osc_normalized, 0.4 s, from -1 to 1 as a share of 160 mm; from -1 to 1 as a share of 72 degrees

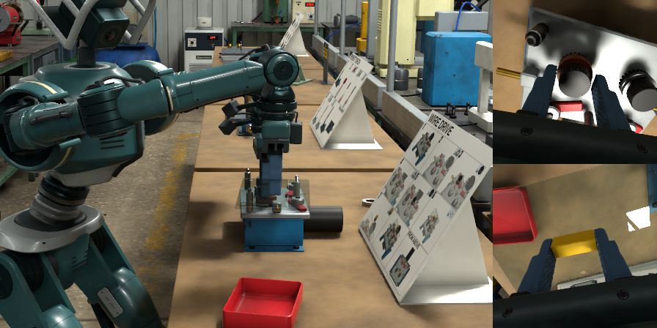R 558 -187 180, 0 0 -100, -36 93 0, 43. L 454 13 112, 0 -1 -100, -47 88 0, 40. Base. Camera 1095 -1500 554, -40 89 -23, 91 41 1

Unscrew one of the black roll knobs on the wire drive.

[0.000, 0.000, 0.000, 0.000, 0.000, 0.000, 0.40, -0.004, 0.002, 0.002, 0.005, -0.004, -0.421, 0.97, 0.000, 0.000, 0.000]
